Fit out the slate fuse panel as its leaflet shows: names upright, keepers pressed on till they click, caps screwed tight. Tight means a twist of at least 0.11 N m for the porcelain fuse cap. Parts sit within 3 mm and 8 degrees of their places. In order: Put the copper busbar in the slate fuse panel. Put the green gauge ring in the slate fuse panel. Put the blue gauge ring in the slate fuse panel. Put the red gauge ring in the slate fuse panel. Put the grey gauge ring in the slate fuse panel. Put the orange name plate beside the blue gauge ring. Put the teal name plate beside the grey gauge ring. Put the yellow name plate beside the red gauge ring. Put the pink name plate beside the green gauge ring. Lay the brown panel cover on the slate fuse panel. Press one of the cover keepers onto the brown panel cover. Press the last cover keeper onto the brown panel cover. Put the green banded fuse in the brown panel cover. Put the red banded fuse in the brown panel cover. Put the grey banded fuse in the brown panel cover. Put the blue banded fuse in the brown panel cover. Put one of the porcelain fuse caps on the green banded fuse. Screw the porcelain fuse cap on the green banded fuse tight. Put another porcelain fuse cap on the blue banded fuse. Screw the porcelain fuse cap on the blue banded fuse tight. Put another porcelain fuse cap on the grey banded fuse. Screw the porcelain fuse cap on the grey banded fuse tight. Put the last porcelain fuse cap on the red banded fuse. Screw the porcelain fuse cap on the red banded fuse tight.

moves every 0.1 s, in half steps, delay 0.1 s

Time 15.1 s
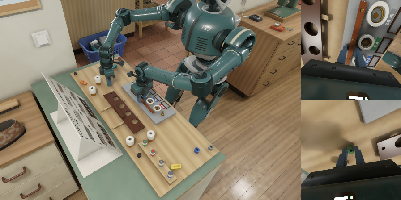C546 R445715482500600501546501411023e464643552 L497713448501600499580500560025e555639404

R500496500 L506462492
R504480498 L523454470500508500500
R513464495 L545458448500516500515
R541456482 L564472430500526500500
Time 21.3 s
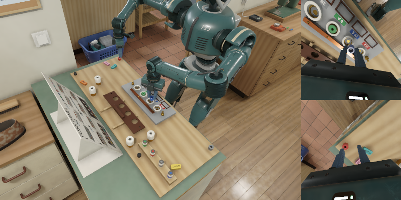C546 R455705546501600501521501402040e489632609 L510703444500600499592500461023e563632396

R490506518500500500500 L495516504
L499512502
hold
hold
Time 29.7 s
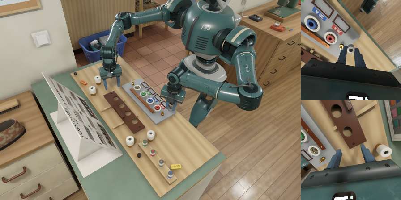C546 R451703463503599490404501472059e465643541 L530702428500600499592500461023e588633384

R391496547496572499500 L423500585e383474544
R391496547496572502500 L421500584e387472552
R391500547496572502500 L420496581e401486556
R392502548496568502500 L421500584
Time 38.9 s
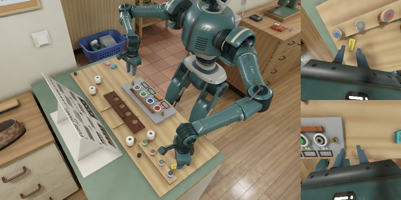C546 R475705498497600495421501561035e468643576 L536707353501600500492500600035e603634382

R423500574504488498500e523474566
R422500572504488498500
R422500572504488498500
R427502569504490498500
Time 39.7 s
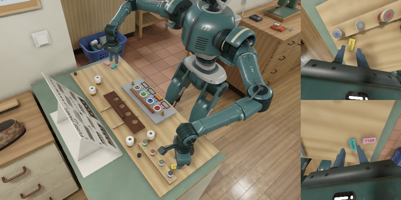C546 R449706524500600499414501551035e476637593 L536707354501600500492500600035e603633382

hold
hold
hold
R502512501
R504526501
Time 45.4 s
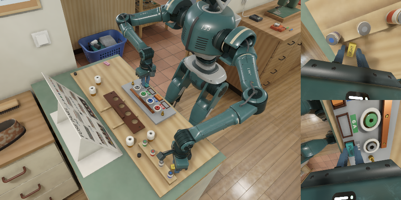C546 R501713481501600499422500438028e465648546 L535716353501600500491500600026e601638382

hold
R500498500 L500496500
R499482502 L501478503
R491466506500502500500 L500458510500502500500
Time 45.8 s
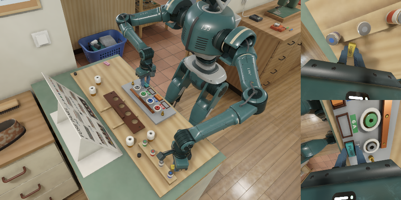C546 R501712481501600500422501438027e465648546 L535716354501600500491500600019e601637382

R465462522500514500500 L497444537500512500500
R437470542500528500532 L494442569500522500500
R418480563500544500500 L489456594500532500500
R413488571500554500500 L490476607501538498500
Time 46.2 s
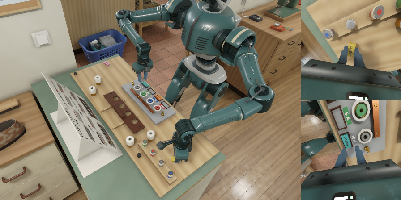C546 R492706487501600499414501449034e464644559 L535705363501600499501501600019e606632381

R411496575500560500500 L491492613503540499500
R411500575502560501500 L491496613502540501500e497490498
R407502577502560501500 L490498614502540501500
R405502576500560500500 L489498616501540498500
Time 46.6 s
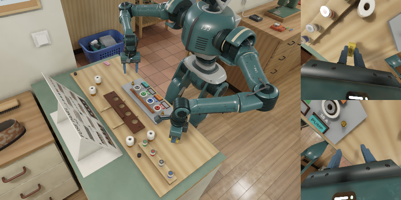C546 R474705502501600499401501489059e469641578 L533703386500600499530501595019e606630381

R403500575500562500500 L489500616501540498500
R407498572500562500500e522480549 L487500615500540500500
R411496570500560500500 L486500614502538501500
R411498570502558501500 L487500615503540499500
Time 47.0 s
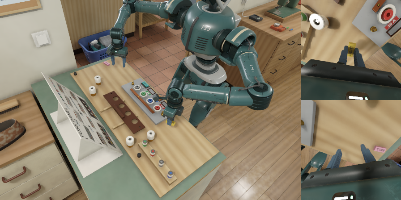C546 R454704516501600498406501533059e474637590 L532703410501600498556501583019e598631382

R416504566502548501500 L487502615501540498500
R426508559500536500500 L491506610500538500500
R446512543500520500500 L494516598500528500500e429506522
R468512526502508501500 L496522577502518501500
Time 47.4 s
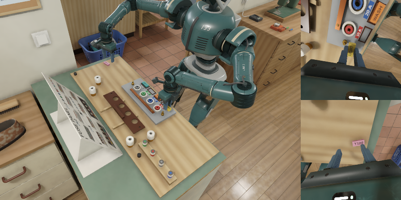C546 R438705529501600499421501561059e476637593 L530703433501600498577501564019e583632386

R485508512 L498524549
L500520524500504500500
L502516508
L501512503500500500500
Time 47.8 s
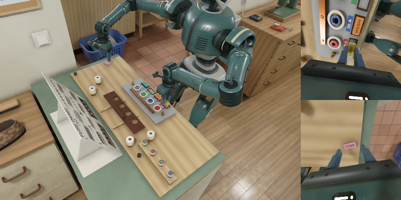C546 R435707532500600499422501562059e476638593 L529708442501600499580500560019e578634388

hold
hold
hold
R504514498 L500506500
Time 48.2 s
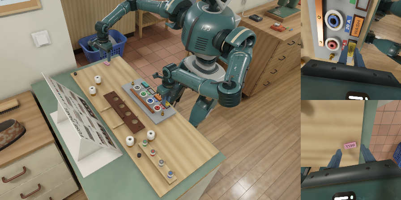C546 R435707532500600499422500562059e476638593 L530709442500600499580500560019e578635388

R507528497 L500514500500502500500
R507538500 L502516501
R504538501 L502512501
R502532501 L500508500
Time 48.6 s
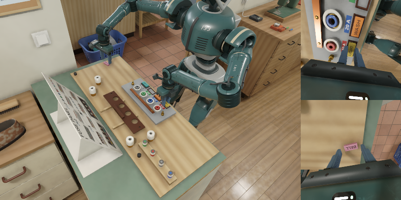C546 R436713531500600499422500562059e476639592 L530712443500600499581500559019e578636388

R501524498 L500506500
R498512499497498501500
R500504500
R502500501500500500500
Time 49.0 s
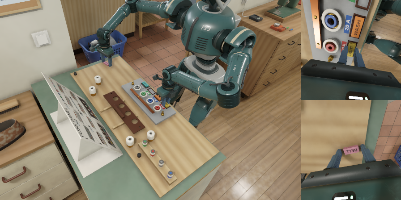C546 R436717531500600498421501562059e476640592 L530712443500600499581500559019e578637388

hold
hold
R498500499500500500469 L500502500500500500515
L500502500500500500508
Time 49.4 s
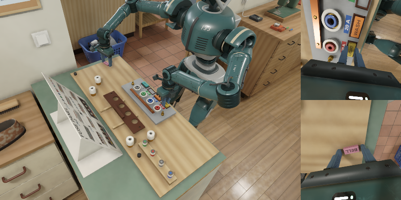C546 R436717531500600499421501562056e475640592 L530712443500600499581500559019e578637388

hold
hold
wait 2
R502496501 L500496500
R503480499 L497480498
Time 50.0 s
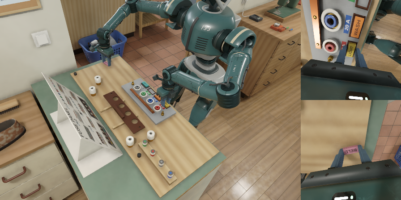C546 R436717531500600499421501562043e475640592 L530713443500600499581500559027e578637388

R506460495500494500500 L489466495
R526444476500472500500 L459466489
R547438459500448500500 L428474485500500500540
R562452445500428500500e490486486 L404484481500500500540
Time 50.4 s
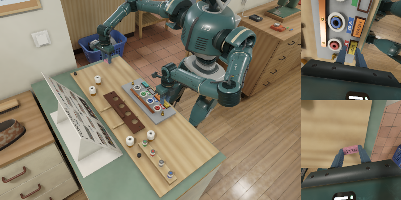C546 R440708528500600499414501551043e476638593 L524707441500600499581500559028e574634390

R570474439501416498500 L394490478500500500540
R576490435501412498500 L389494475500500500540
R576496435500412500500 L387494474500500500535
R577500434498410499500 L385494473
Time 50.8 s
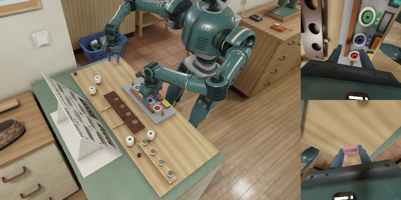C546 R455702516500600499400500494043e472638587 L502705436501600499581500559064e561634398

R576504435500410500500 L388494472
R573506436501410498500 L394498474
R573504436501410498500e476504435 L406500477
R574502434498412499500 L432508485
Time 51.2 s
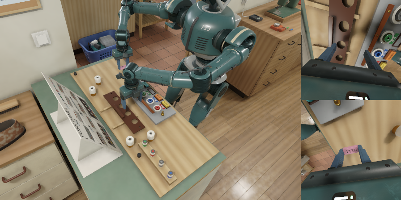C546 R470703504501600500424501435043e468640576 L480704431502600499580499559085e548636411

R577500434498412499500 L459512489
R577500434500412500500 L482510495
R578498432500410500500 L494504498499498502500
R576496435500410500500 L500502500
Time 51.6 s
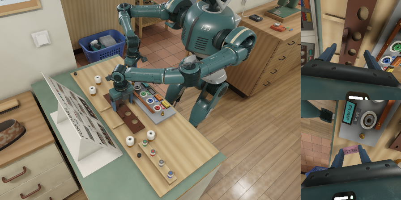C546 R485703490501600501479501402043e464642559 L472705429501600499580500559085e544638417

R576498435500410500500
R576502435498412499500e505500404
R572508437499420497500
R563516443500438500500
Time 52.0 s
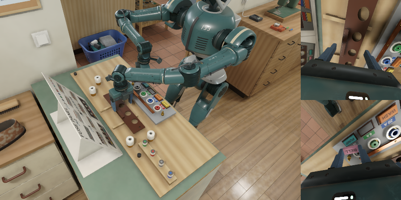C546 R500703477500600501541501409043e465642539 L472705429501600499580500560085e544638416

R550524454500462500500
R531524473
R513518487498496499500
R505514496
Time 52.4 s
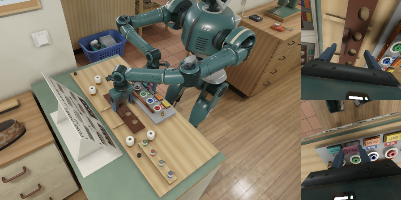C546 R508708468500600501562501421043e467645529 L472705429501600499580500560085e544638416

R503510499
hold
R500502500
hold
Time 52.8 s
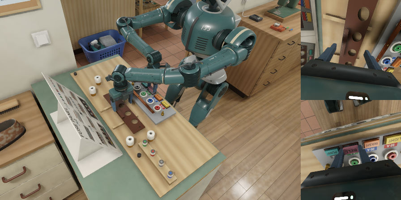C546 R509710468501600501562500422043e468646529 L472705429501600499580500560085e544638416

hold
R500506500 L500516500
R500512500 L501532503
R500516500 L502542504
R498512499 L501538503
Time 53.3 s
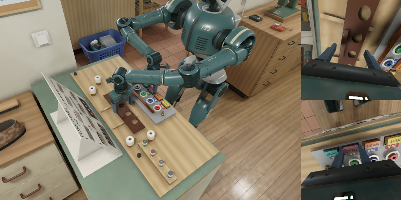C546 R509712468500600501562500422043e468647529 L472711430501600499580500560085e544640417

R498508499 L499532502
R500506500 L499522502
L500512500
hold
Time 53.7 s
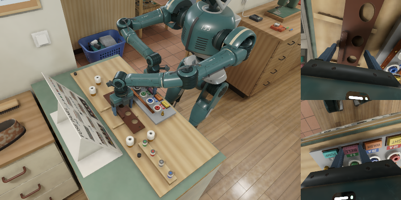C546 R509713468500600501562501422043e468647529 L472716430501600499580500560085e544643419

hold
hold
R500502500500500500514 L500498500500500500469
R500502500500500500508
hold
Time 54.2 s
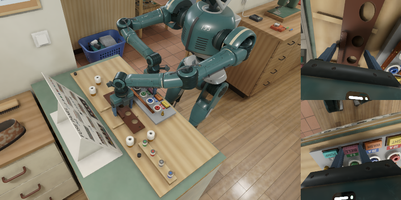C546 R508713468500600501562501422047e468647529 L473716430501600499580500560078e544643418

hold
hold
hold
R501500498
R500482500
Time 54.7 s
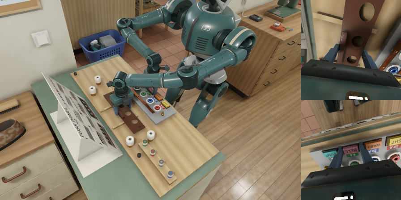C546 R509713468500600501562501422051e468647529 L472715430501600499580500560070e544643418

R494462501500502500500
R470446509501512498500
R443446517502528497482
R417458526503550495500
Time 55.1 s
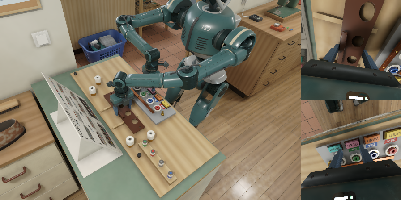C546 R503703470502600502554500416045e466642534 L473715430501600499580500560070e544643418

R404476531503568492500
R398490532502578489500
R397498531502582489500
R398500530501582488500
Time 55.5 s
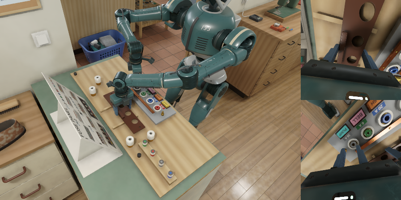C546 R483700476509600500504500400033e464641549 L472715430501600499580500560070e544643418

R395500530500582490500 L500498500
R393500533497582491500 L505486503
R393502533496582492500 L512474508
R390500534493584493500e505492547 L524468519
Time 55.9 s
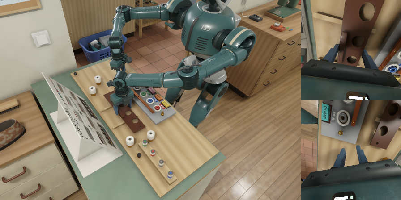C546 R462700483514599491447500415033e464641561 L474713431501600499580500560070e545642417

R394498532493582493500 L532472527
R393496529492582494500 L540476530
R394498527491580496500 L541480528
R392500528491582499500 L541484528
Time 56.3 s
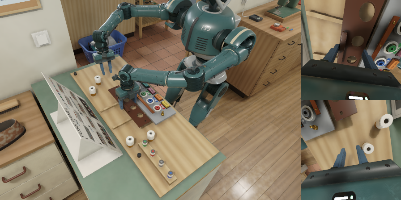C546 R440699488510597478409500460033e465640568 L481708436500600499580501560070e549638410

R390500527490582500500 L541488528e517482478
R390500527490582500500 L542488531
R387500527489582502500 L542488531
R386500529491580503500 L542490531
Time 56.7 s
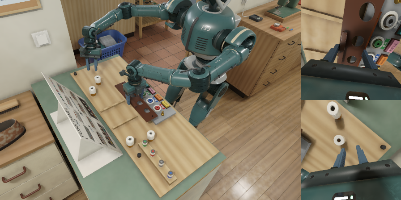C546 R417699493495595469402500518033e466641569 L490706443500600499580500560070e553635405

R387502532491576506500 L540492530
R398512530494558505500 L540494530
R413522525497536505500 L539494529
R441528516498518503500 L532498524
